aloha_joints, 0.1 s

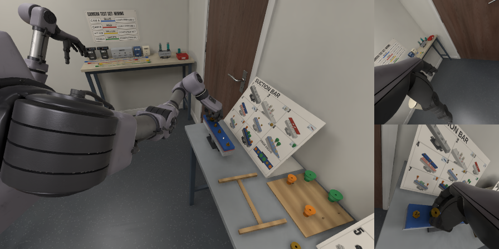R joints 51 -9 38 -42 -90 90, 665 -283 103, 1 1 -100, 12 -99 -1, 19, tips 14 28 124, 22 63 125, 5 62 124, -12 43 56, -28 40 51. L joints 48 28 98 29 -108 4, 592 425 346, 0 0 -100, -100 0 0, 96, tips 15 12 123, 26 -105 124, 5 -106 125, -16 -106 122, -40 -102 103. Torso joints 516. Base. Camera -51 -409 623, 74 27 -62, 35 -94 1
[0.845, 0.487, 1.711, 0.505, -1.893, 0.069, 1.00, 0.015, 0.012, 0.123, 0.026, -0.105, 0.124, 0.005, -0.106, 0.125, -0.016, -0.106, 0.122, -0.040, -0.102, 0.103, 0.899, -0.150, 0.671, -0.734, -1.565, 1.568, 0.20, 0.014, 0.028, 0.124, 0.022, 0.063, 0.125, 0.005, 0.062, 0.124, -0.012, 0.043, 0.056, -0.028, 0.040, 0.051, 0.516, 0.000, 0.000, 0.000]

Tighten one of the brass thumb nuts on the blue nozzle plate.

[0.844, 0.487, 1.713, 0.505, -1.894, 0.070, 1.00, 0.015, 0.012, 0.123, 0.026, -0.105, 0.124, 0.005, -0.106, 0.125, -0.016, -0.106, 0.122, -0.040, -0.102, 0.103, 0.791, -0.141, 0.880, -0.708, -1.471, 1.248, 0.21, 0.014, 0.028, 0.124, 0.022, 0.064, 0.125, 0.005, 0.063, 0.124, -0.012, 0.042, 0.056, -0.027, 0.040, 0.051, 0.516, 0.000, 0.000, 0.000]
